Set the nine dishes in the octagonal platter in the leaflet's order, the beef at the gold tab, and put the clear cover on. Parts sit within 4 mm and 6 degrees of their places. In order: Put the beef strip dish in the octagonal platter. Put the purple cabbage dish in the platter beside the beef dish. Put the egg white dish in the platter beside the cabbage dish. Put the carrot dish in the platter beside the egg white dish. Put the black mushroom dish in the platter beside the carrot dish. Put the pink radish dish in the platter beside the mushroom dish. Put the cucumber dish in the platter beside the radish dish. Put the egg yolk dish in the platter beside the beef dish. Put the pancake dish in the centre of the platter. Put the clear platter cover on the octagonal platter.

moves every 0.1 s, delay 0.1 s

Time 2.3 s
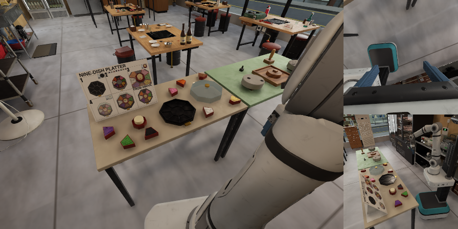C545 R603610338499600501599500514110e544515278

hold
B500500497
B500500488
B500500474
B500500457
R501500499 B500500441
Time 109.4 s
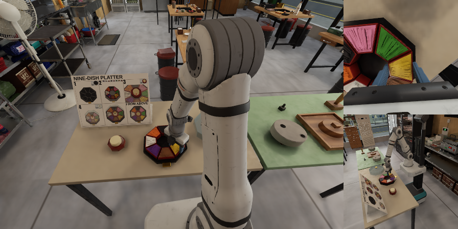C545 R508662354501600501577500436055e522524310

R500503500
hold
hold
R500501500500500500514
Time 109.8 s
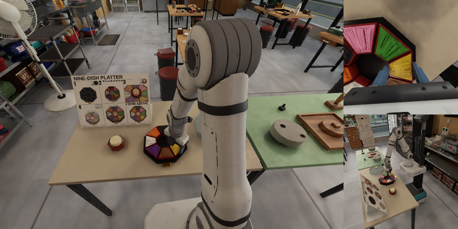C545 R508663354501600501577500436055e522525310

R500501500500500500510
hold
hold
hold
hold
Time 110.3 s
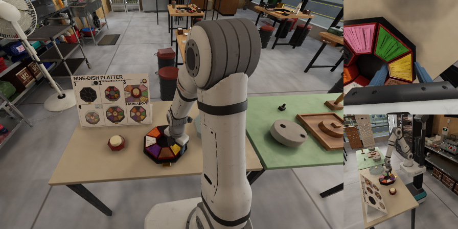C545 R508663354501600501577500436065e522525311

R500492500
R499482500
R498471500
R495467500
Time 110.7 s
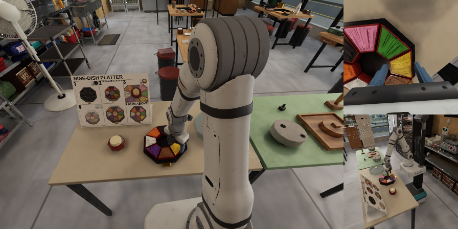C545 R507657354501600501577500436065e524522305

R482469502
R468477504500501500507
R457488506
R453497506500502500500
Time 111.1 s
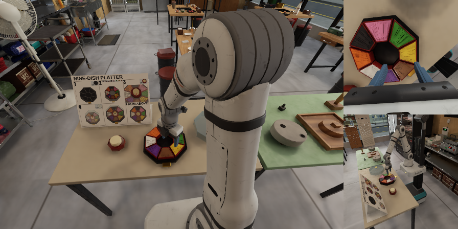C545 R496647356501600502576500435070e522520299

R451500506
R450500507500502500500
R450499507
R451500507500501501500
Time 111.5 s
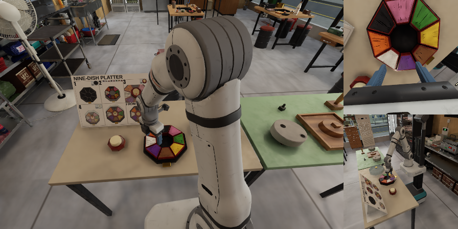C545 R475647359502600502574500433072e512524303

R452500506500502501500
R453500506500502501500
R453500506500502501500
R452500506
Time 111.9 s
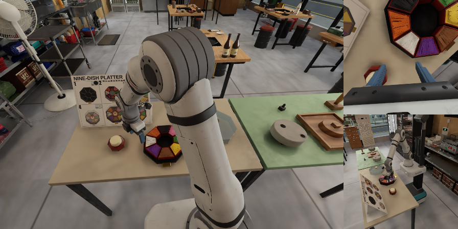C545 R456647361501600501573500431072e502529307

R451499506500501500500
R451499505500501500500
R456502504
R463506502500501501500
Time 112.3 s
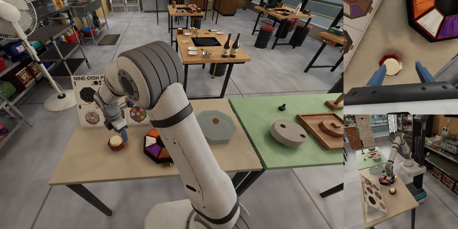C545 R436647363502600501572500430072e491535311

R476511502
R489514501
R498510501
hold
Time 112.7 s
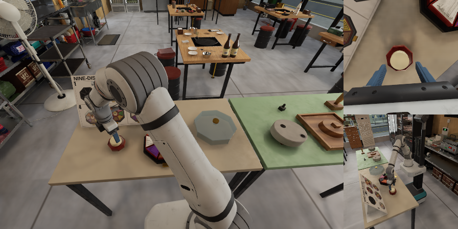C545 R429651364501600501571500430072e486540313

hold
hold
hold
R500502500
R500505501
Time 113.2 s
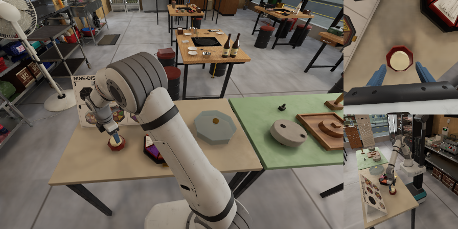C545 R429652364501600501571500430072e486540313

R500509502
R500510502
R500513502
R500514501
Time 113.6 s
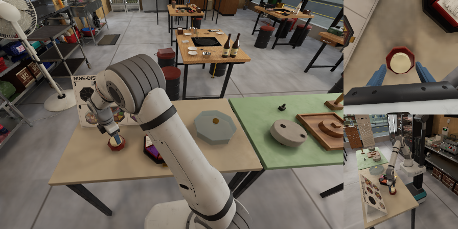C545 R429656365501600501571500430072e484542315

R499513501
R499511500
R500509500
R500507500
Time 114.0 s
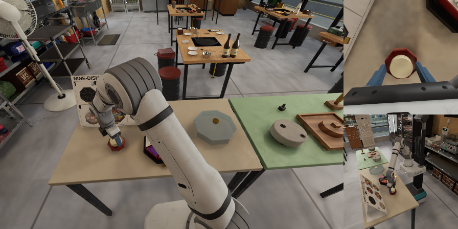C545 R429661365501600501571500430072e483544317

R500504500
hold
hold
R500501499500500500476
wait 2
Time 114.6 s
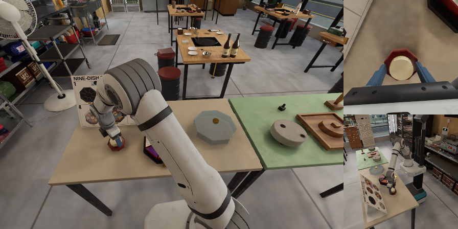C545 R429661365501600501571500430069e482544317

R500501500
hold
hold
hold
R500501500500500500490
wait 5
R500495500
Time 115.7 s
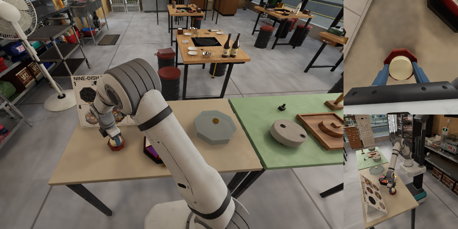C545 R429661365501600501571500430055e482544317

R501487501
R501476501
R502470500
R509468499
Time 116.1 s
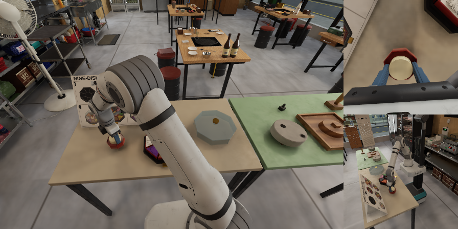C545 R429653365501600501571500430055e485541314

R520470500
R532479500500499500500
R539490500500498500500
R542497500
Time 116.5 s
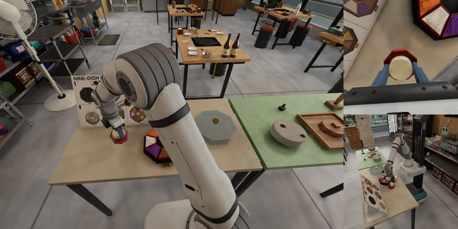C545 R441645365500600502572501431055e495533310

R543499501500498499500
R543499501
R542499501500498500500
R542498501500498500500
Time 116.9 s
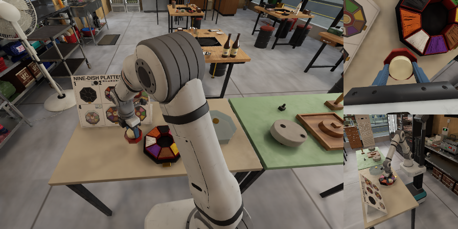C545 R459645365500600502574501433055e504528308

R542499501
R542499501500498499500
R542498501
R543498500500498500500
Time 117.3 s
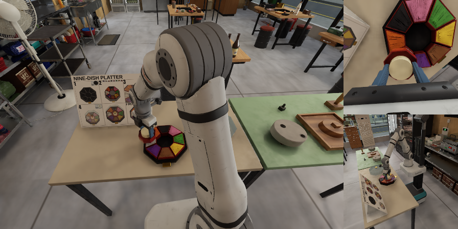C545 R476644366501600502576501435055e513525306

R542500500
R538504500
R531508500
R518512500
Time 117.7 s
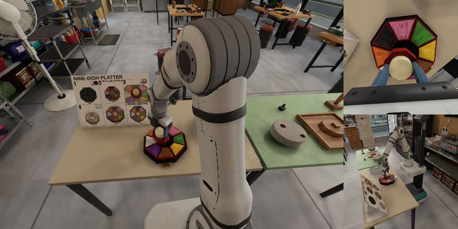C545 R492646366500600502576501435055e519523305

R506514500
R499510500
hold
R500499500
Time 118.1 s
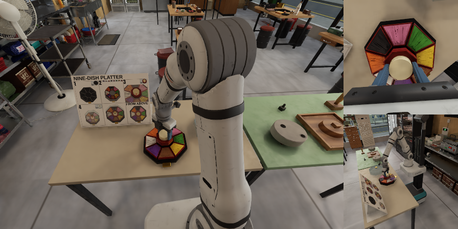C545 R493650366501600501576501435055e519524307

hold
hold
hold
R501501500
R501503501500499500500
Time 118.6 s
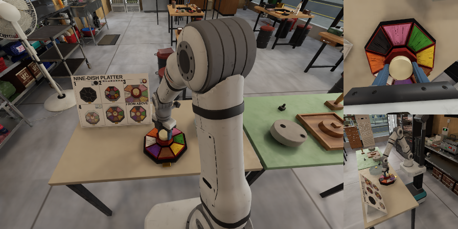C545 R493650366500600502576501435055e519524308

R501506501
R501507501
R501509500
R500510499
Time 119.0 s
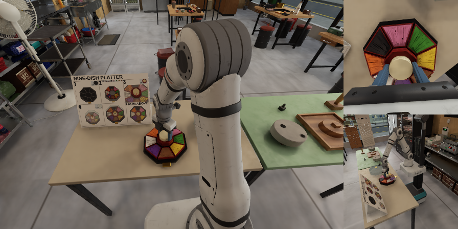C545 R494653366500600502577501436055e518525310

R500509499
R500508500
R500506500
R500504500499500500500
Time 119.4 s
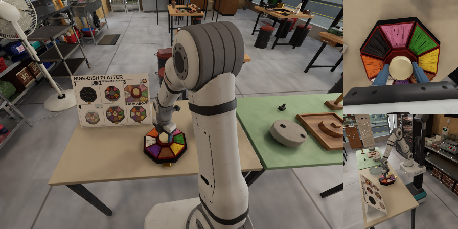C545 R494657366500600502577501436055e517526312

R500502499
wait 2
R500499500
hold
R500500501
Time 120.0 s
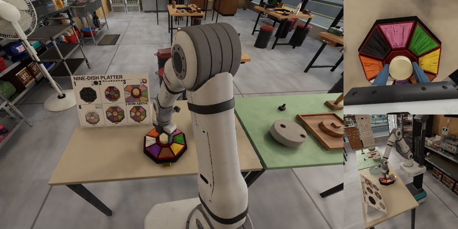C545 R494658366500600501577500436055e517527313

R499501501
R500503500
R500504499
R501503499
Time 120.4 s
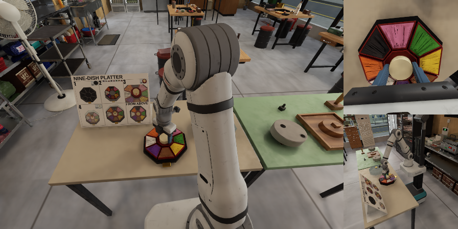C545 R494659366500600501577500436055e516527314

R500503500
hold
hold
R500501500500500500514
R500501500500500500510
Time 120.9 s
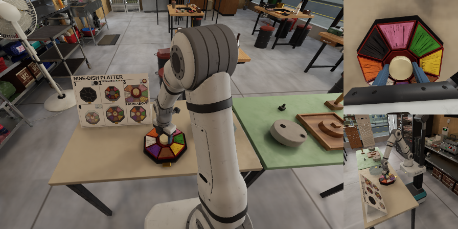C545 R494659366500600501577500436055e516528315

hold
hold
hold
hold
R500493500
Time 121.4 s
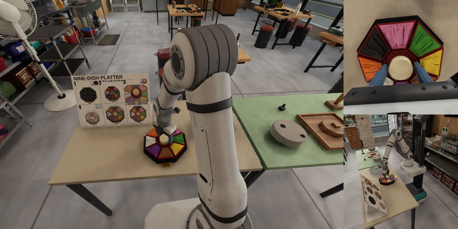C545 R494659366500600501577500436065e516528315

R499485500
R500474500
R502467501
R512464505
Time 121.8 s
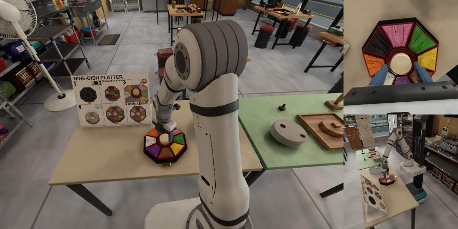C545 R494650366500600501577500436065e519524308

R523467509500500500491
R534479512
R541491514
R545498516500500499500
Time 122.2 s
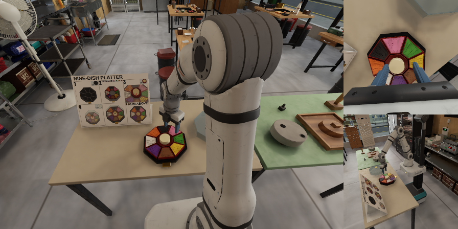C545 R507641371500600501577501436056e526521304

R545500517
R545501516
R545501516
R545499516
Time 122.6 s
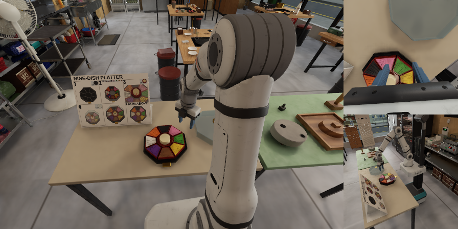C545 R525641378500600501577500436056e532522307

R545498517
R546499517
R546500517
R545500516
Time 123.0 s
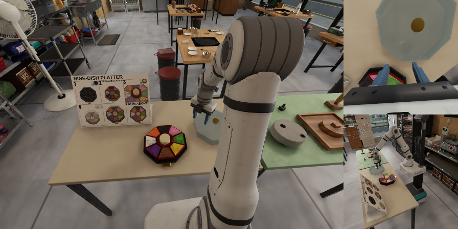C545 R544640385500600501577500436056e539525312

R544499516
R540501515
R534504514
R522509510
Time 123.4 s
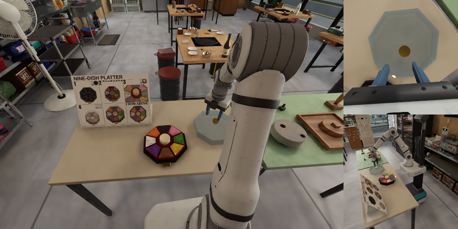C545 R561641391500600501577500436056e546528318

R511511504
R504508501
hold
hold
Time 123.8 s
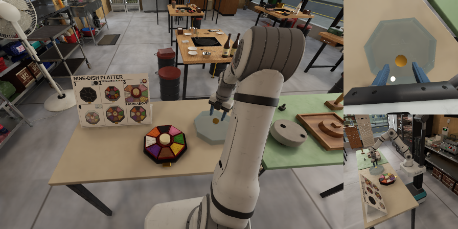C545 R564644392501600501577500436056e547530321

hold
R500502500
R500506500
R500510500
R501512501
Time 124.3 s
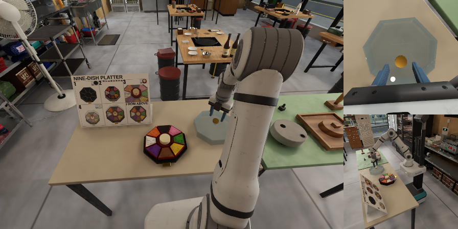C545 R564647392501600501577500436056e548531322

R501514501
R501515501
R501515500
R501513500
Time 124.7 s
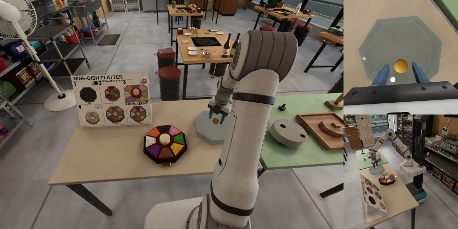C545 R565653393501600501577500436056e549533325

R500510499
R500507500
hold
hold
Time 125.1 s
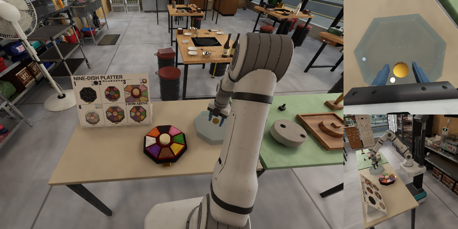C545 R565656393501600501577500436056e549534327

hold
R500500499501500500469
hold
R500500500500500500500
hold
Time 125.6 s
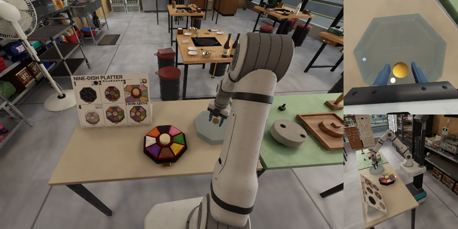C545 R565656392501600502577500436043e549534327

hold
hold
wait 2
R501494499
R501488499
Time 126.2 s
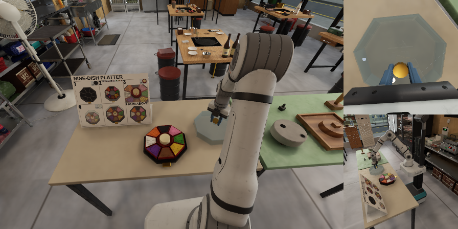C545 R565656393501600501577500436033e549534326

R500478499
R499471500
R499466501
R498465500
